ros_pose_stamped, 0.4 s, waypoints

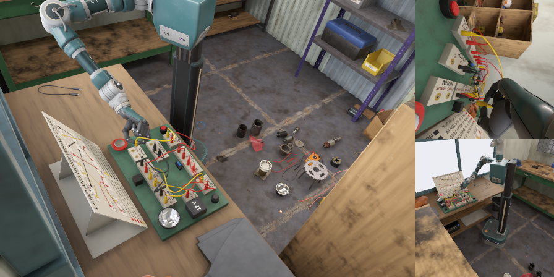R 515 106 909, 76 39 -53, -41 91 7, 1, tips 18 34 106, 19 56 108, 7 45 62, -10 43 56, -22 42 51. Base. Camera 1112 546 1791, -64 -19 -74, -43 89 14
pose: {position: {x: 0.5154, y: 0.1058, z: 0.9094}, orientation: {x: -0.168, y: 0.857, z: 0.135, w: 0.468}}
gripper: {position: 0.0014}
thumb: {thumb_x: 0.0176, thumb_y: 0.0342, thumb_z: 0.1063}
index: {index_x: 0.0188, index_y: 0.0558, index_z: 0.1082}
middle: {middle_x: 0.0066, middle_y: 0.0454, middle_z: 0.0624}
ring: {ring_x: -0.0097, ring_y: 0.0429, ring_z: 0.0560}
little: {little_x: -0.0222, little_y: 0.0415, little_z: 0.0511}
base: {forward: 0.0000, left: 0.0000, turn_left: 0.000}

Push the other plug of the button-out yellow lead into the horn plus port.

pose: {position: {x: 0.5136, y: 0.1050, z: 0.8814}, orientation: {x: -0.165, y: 0.855, z: 0.136, w: 0.471}}
gripper: {position: 0.0003}
thumb: {thumb_x: 0.0184, thumb_y: 0.0394, thumb_z: 0.1041}
index: {index_x: 0.0198, index_y: 0.0503, index_z: 0.1051}
middle: {middle_x: 0.0066, middle_y: 0.0445, middle_z: 0.0630}
ring: {ring_x: -0.0098, ring_y: 0.0430, ring_z: 0.0559}
little: {little_x: -0.0219, little_y: 0.0415, little_z: 0.0516}
base: {forward: -0.0002, left: -0.0003, turn_left: 0.000}
